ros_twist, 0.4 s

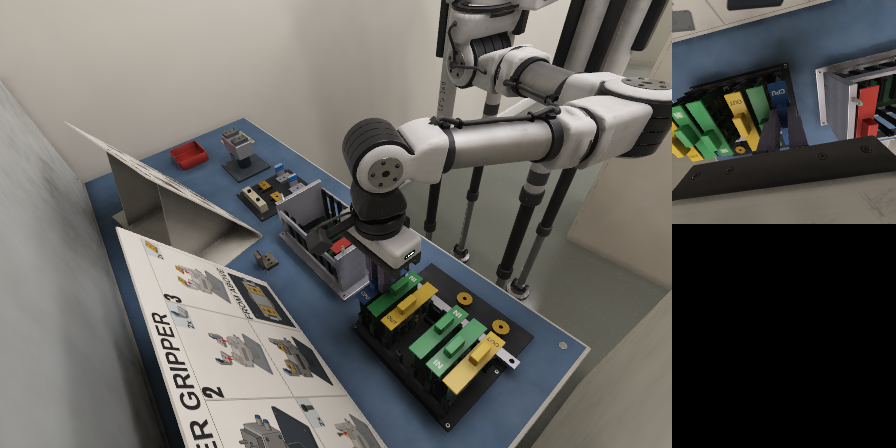R 728 191 113, 1 -1 -100, -2 -100 1, 11. Base. Camera 940 423 535, -39 -62 -68, -77 62 -12

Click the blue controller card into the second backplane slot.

twist: {linear: {x: -0.001, y: -0.001, z: 0.059}, angular: {x: 0.00, y: 0.00, z: 0.00}}
gripper: {position: 0.000}
cmd_vel: {linear: {x: 0.000, y: 0.000}, angular: {z: 0.000}}
